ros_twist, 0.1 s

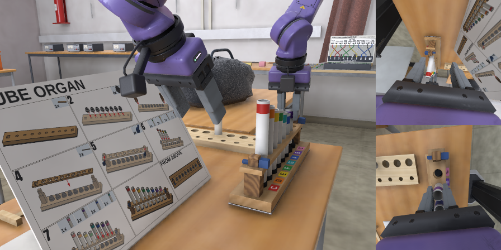R 350 -214 129, 3 -20 -98, -99 -17 1, 24. L 380 180 216, -7 -57 -82, 99 -11 0, 62. Base. Camera 117 603 330, 54 -80 -27, -83 -55 -2

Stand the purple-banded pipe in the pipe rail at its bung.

right_twist: {linear: {x: -0.002, y: -0.001, z: -0.017}, angular: {x: 0.00, y: 0.00, z: 0.00}}
right_gripper: {position: 0.000}
left_twist: {linear: {x: 0.000, y: 0.000, z: 0.000}, angular: {x: 0.00, y: 0.00, z: 0.00}}
left_gripper: {position: 0.062}
cmd_vel: {linear: {x: 0.000, y: 0.000}, angular: {z: 0.00}}
